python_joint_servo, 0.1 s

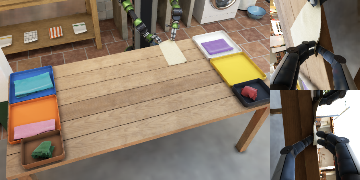R joints -17 -21 88 34 -17 -41, 473 -52 -4, 87 48 6, -5 -3 100, 6, tips 0 -11 142, 12 12 145, -12 12 145. L joints -17 -12 109 2 -86 -13, 488 65 25, 68 -39 -62, -53 31 -79, 0, tips 0 9 146, 12 -6 147, -12 -4 147. Torso joints 644. Base. Camera 2161 -784 1393, -64 19 -74, 29 96 0
right.servo_j([-0.294, -0.365, 1.536, 0.602, -0.301, -0.708])
right.gripper.move(0.006)
right.move_thumb(0.000, -0.011, 0.142)
right.move_index(0.012, 0.012, 0.145)
right.move_middle(-0.012, 0.012, 0.145)
left.servo_j([-0.300, -0.203, 1.907, 0.042, -1.499, -0.221])
left.gripper.move(0.000)
left.move_thumb(0.000, 0.009, 0.146)
left.move_index(0.012, -0.006, 0.147)
left.move_middle(-0.012, -0.004, 0.147)
torso.move(0.644)
base.move(0.000, 0.000, 0.000)

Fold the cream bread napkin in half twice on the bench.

right.servo_j([-0.295, -0.363, 1.542, 0.586, -0.306, -0.692])
right.gripper.move(0.008)
right.move_thumb(0.000, -0.013, 0.145)
right.move_index(0.012, 0.011, 0.146)
right.move_middle(-0.012, 0.012, 0.146)
left.move_thumb(0.000, 0.005, 0.144)
left.move_index(0.012, -0.002, 0.145)
left.move_middle(-0.012, -0.001, 0.145)
